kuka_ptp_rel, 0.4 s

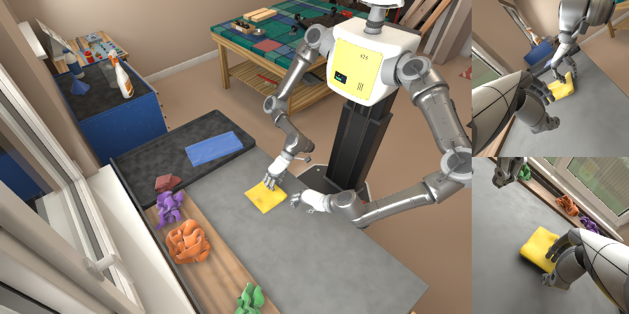R joints 31 15 -66 98 -6 -84 76, 563 25 27, 7 0 -100, 100 1 7, 34, tips 14 26 134, 25 76 135, 7 76 135, -11 76 131. L joints 50 65 -83 86 -28 31 83, 590 218 99, 7 -25 -96, -26 93 -26, 35, tips 14 -25 134, 24 -76 135, 6 -77 135, -11 -77 132. Torso joints 792. Base. Camera 1134 607 1061, -37 -59 -72, -81 59 -7

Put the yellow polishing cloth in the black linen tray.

R: PTP_REL {A1 0.21, A2 0.22, A3 -0.60, A4 -0.47, A5 0.10, A6 0.52, A7 0.71}
L: GRIP(35.0)
